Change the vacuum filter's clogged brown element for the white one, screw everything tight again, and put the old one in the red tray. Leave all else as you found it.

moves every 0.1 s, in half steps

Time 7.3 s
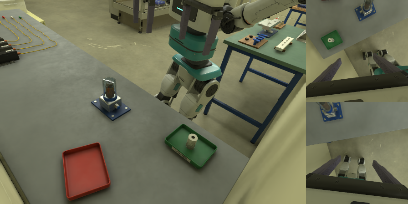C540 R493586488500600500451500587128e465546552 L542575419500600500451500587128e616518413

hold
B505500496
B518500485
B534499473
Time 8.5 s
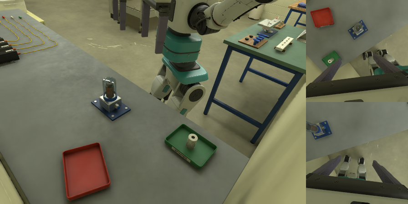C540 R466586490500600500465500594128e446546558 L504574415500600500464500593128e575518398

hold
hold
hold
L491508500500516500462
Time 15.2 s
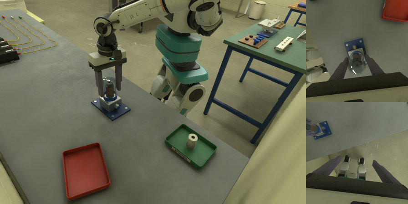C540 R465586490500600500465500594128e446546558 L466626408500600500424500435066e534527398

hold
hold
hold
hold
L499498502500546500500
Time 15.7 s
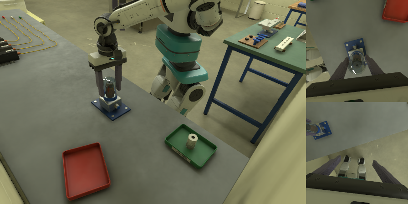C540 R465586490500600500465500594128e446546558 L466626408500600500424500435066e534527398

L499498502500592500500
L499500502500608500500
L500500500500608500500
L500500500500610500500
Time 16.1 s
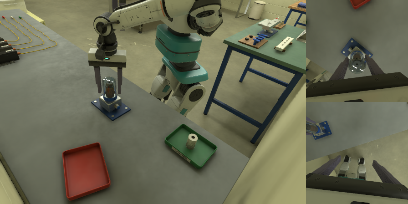C540 R465586490500600500465500594128e446546558 L466626409500600500400500504066e535531395

L500500500500610500500
L500500500500610500500
L500500500498610499500
L500500500498608499500e503520490
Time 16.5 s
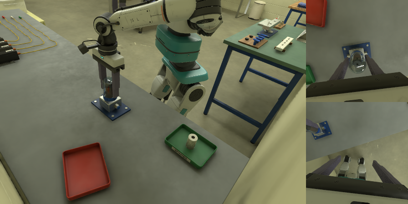C540 R465586490500600500465500594128e446546558 L466626408500600500436500577066e536534393

L500500500500608500500
L500502500500610500500
L500500500500610500500e498504499
L500500500500610500500
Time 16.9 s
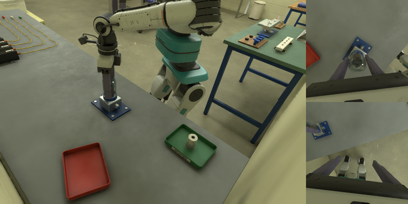C540 R465586490500600500465500594128e446546558 L466626408500600500513500599066e536537392

L499500502500610500500
L499500502500608500500e497500501
L499500502500608500500e497490505
L500500500500610500500
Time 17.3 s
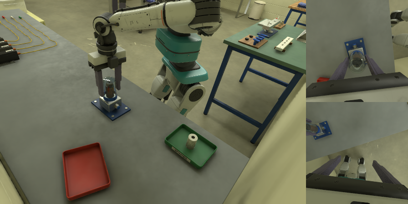C540 R465586490500600500465500594128e446546558 L466626409500600500581500558066e536537392

L500500500500610500500
L501500498500610500500e501494503
L501498498500610500500
L500498500499610502500
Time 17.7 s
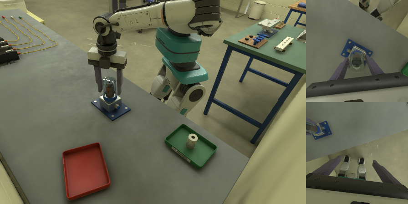C540 R465586490500600500465500594128e446546558 L466626408500600500598500479066e536537392

L500500500500602500476e500496500
L500500500500564500500
hold
hold
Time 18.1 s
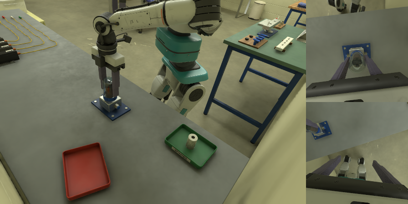C540 R465586490500600500465500594128e446546558 L466626409500600500576500435054e536537392

L500500500500500500500
hold
hold
L500500500500450500500
L500500500500400500500
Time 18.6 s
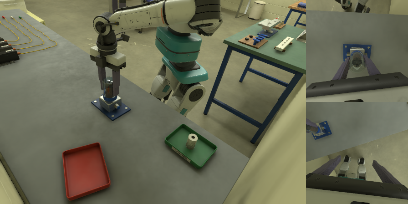C540 R465586490500600500465500594128e446546558 L466626409500600500590500456054e536536392

L501500498500382500500
L501502498500382500500
L501502498500382500500
L501502498500380500500
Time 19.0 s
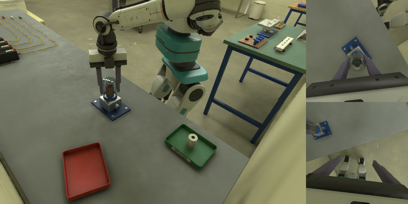C540 R465586490500600500465500594128e446546558 L466626409500600500590500543054e535532394

L501502498500380500500e495474518
L501502498500382500500
L501500498500382500500e499492506
L501500498500380500500e501500498
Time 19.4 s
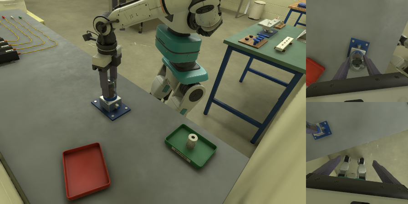C540 R465586490500600500465500594128e446546558 L466626409500600500523500597054e534528397

L501500498500380500500e501502498
L501500498500382500500e500500500
L501500498500382500500e501502498
L501502498500382500500e500498500
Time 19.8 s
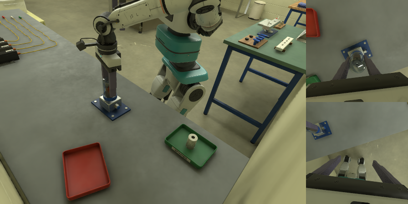C540 R465586490500600500465500594128e446546558 L466626409500600500447500585054e534528397

L500500500500382500500e500500500
L502500501500380500500e499500502
L502500501500380500500e500500500
L501500503500382500500e499504497
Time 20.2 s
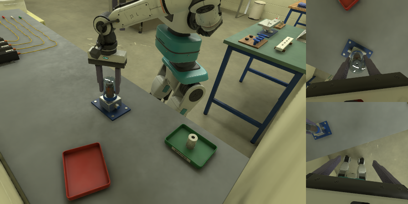C540 R465586490500600500465500594128e446546558 L466626409500600500400500500054e534528397

L502500501500382500500e500502500
L502500501500382500500
L502500501500382500500
L502500501500388500514
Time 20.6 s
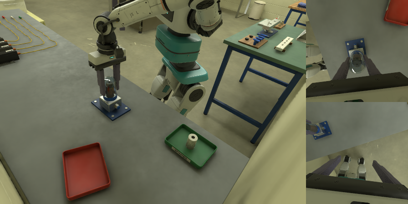C540 R465586490500600500465500594128e446546558 L466626409500600500437500423054e533526399

L502500501500430500512
L500500500500474500500
hold
hold
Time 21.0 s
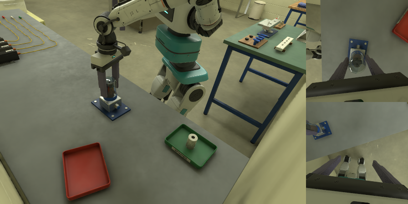C540 R465586490500600500465500594128e446546558 L466626409500600500455500411066e533524401

L500500500
hold
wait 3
L500500500500550500500
L500502500500600500500
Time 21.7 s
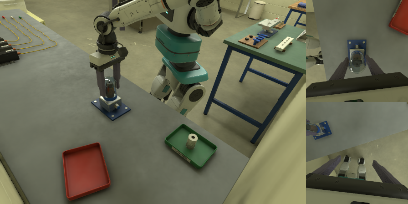C540 R465586490500600500465500594128e446546558 L466626409500600500433500426066e533525400

L498502499500618500500
L498500499500618500500
L500498500500618500500
L500500500500618500500
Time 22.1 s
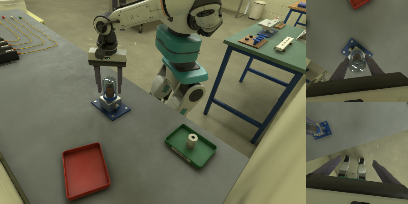C540 R465586490500600500465500594128e446546558 L466626409500600500400500494066e535530396

L500500500500618500500
L498502499500618500500
L500502500498618499500
L500502500498618499500
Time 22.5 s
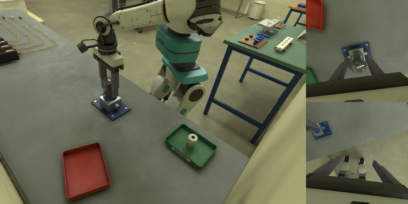C540 R465586490500600500465500594128e446546558 L466626408500600500433500574066e536534393

L500500500500618500500
L500500500500618500500e501522489
L499500502500618500500
L497500501500618500500e496498503
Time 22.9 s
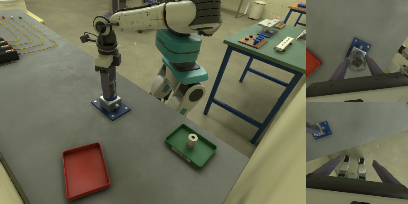C540 R465586490500600500465500594128e446546558 L466626408500600500527500596066e536538391

L497500501500618500500
L497498501500618500500
L501500498500618500500e497498501
L501500498500618500500
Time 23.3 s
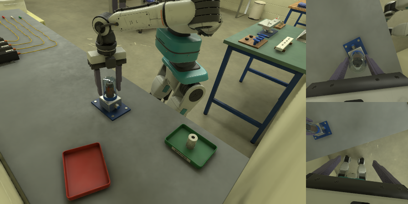C540 R465586490500600500465500594128e446546558 L466626408500600500592500539066e536537392

L499500502499618502500e500498500
L500502500499618502500e499496502
L501500498500618500500
L501500498500610500476
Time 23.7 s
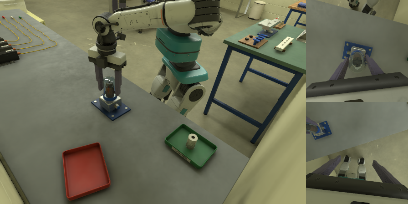C540 R465586490500600500465500594128e446546558 L466626408500600500589500454066e536537392

L501500498500568500500e502500501
L500500500500524500500
hold
L500500500
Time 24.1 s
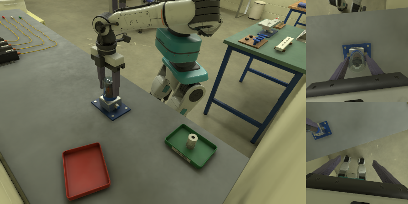C540 R465586490500600500465500594128e446546558 L465626408500600500578500437066e536537392

L500500500500500500500
hold
L500500500
hold
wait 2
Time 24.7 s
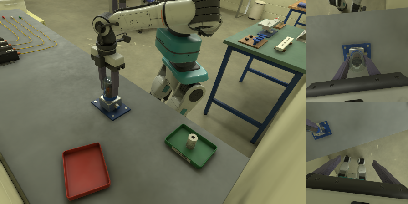C540 R465586490500600500465500594128e446546558 L466626408500600500577500437054e536537392

L500500500500450500500
L500500500500400500500
L500500500500382500500
L500500500500382500500
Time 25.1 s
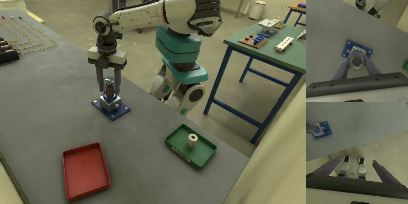C540 R465586490500600500465500594128e446546558 L466626408500600500600500491054e536535393

L497500501500382500500
L497502501500382500500
L497502501500382500500
L497502501500380500500
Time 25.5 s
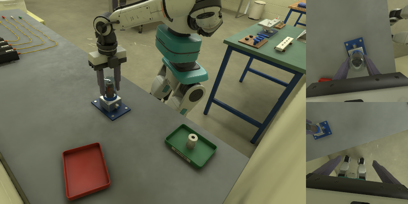C540 R465586490500600500465500594128e446546557 L466626408500600500570500572054e535531396

L496502500500380500500
L496502500500382500500e495496504
L496502500500382500500
L496502500500380500500e497502498
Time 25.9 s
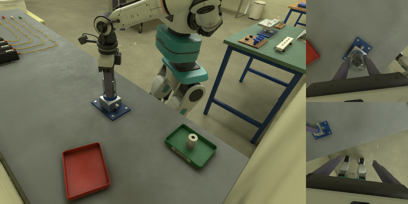C540 R465586490500600500465500594128e446546558 L466626409500600500487500599054e534528397

L496502500500380500500
L497502498500382500500e498504499
L495502497500382500500
L495502497500382500500e498504499
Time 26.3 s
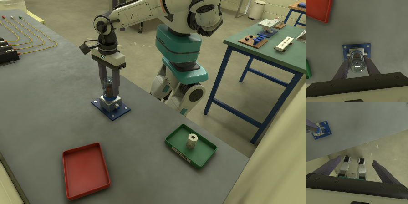C540 R465586490500600500465500594128e446546558 L466626409500600500414500552054e534527398

L497502498500382500500e501508494
L497502496500380500500e500506496
L499502497500380500500e500502500
L499502497500382500500e500500500
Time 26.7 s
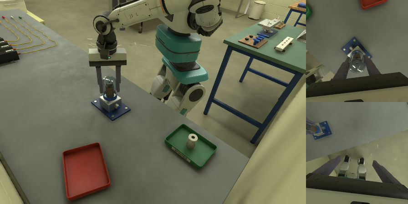C540 R465586490500600500465500594128e446546558 L466626409500600500406500465054e534528397

L499502497500382500500
L499502497500388500515
L501502498500430500512
L501502498500474500500
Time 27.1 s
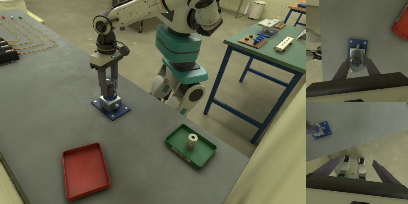C540 R465586490500600500465500594128e446546558 L465626409500600500455500411054e533525399

hold
hold
hold
hold
hold
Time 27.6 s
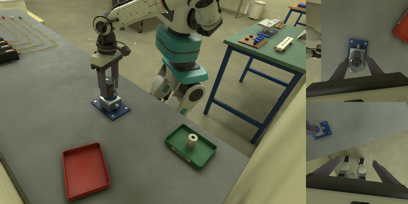C540 R465586490500600500465500594128e446546558 L466626409500600500457500410066e533525399

L500500500500550500500
L499500502500598500500
L502502501500614500500
L500500500500614500500
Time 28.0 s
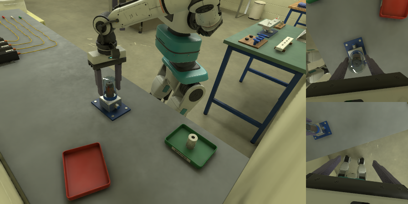C540 R465586490500600500465500594128e446546558 L466626409500600500414500448066e534528397

L500500500500614500500
L498500499500614500500
L500500500500616500500
L500500500500616500500
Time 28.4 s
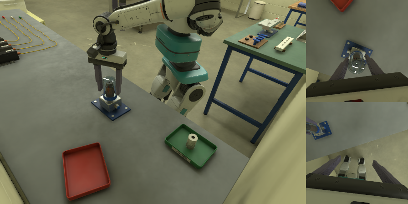C540 R465586490500600500465500594128e446546558 L466626409500600500405500532066e535533394

L500500500500614500500e501524489
L498500499500614500500
L500500500500616500500
L500500500498616499500
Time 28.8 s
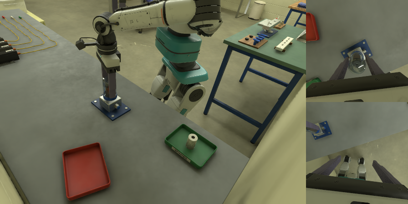C540 R465586490500600500465500594128e446546558 L466626409500600500464500593066e536537392

L500500500498614499500e497498501
L500500500500614500500
L500500500500616500500
L501502498500616500500e499498502
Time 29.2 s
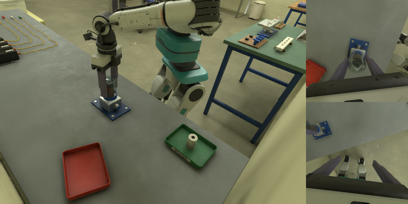C540 R465586490500600500465500594128e446546558 L466626409500600500538500593066e536538391

L500500500500614500500
L500500500500614500500
L500502500500616500500e499496502
L500500500500608500476
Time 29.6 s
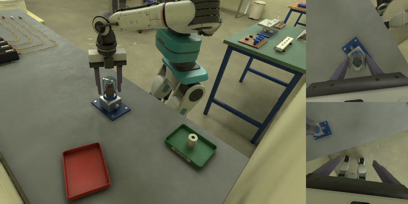C540 R465586490500600500465500594128e446546558 L466626408500600500598500520066e536537392

L500498500500566500500
L503500499500524500500
hold
hold
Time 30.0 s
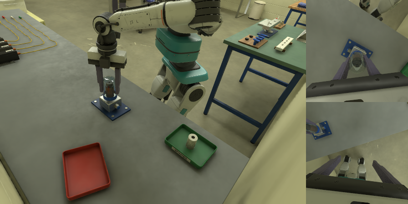C540 R465586490500600500465500594128e446546558 L466626408500600500599500490053e536537392

hold
L498500499500450500500
L498500499500402500500
L498498499500386500500
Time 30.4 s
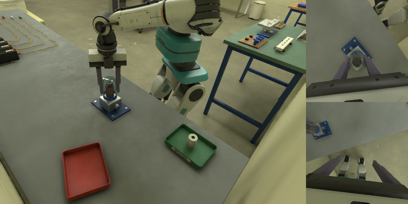C540 R465586490500600500465500594128e446546558 L466626408500600500593500536053e536536392

L498498499500386500500
L498498499500386500500
L498498499500384500500
L498498499500384500500
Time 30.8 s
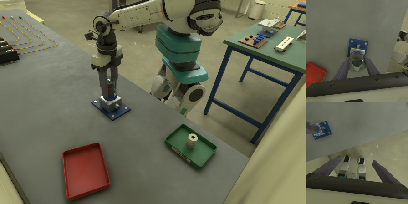C540 R465586490500600500465500594128e446546558 L466626409500600500533500594053e535532394

L498498499500384500500
L498498499500384500500
L498498499500386500500e495490509
L498498499500386500500e498496503
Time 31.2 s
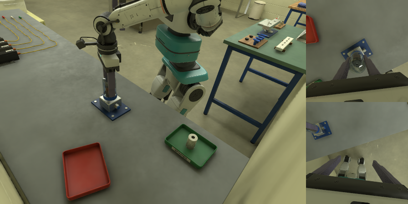C540 R465586490500600500465500594128e446546558 L466626409500600500449500586053e534528397

L498496499500384500500e500500500
L498496499500384500500e499498502
L499494497500386500500e500500500
L499494497500386500500e499498502
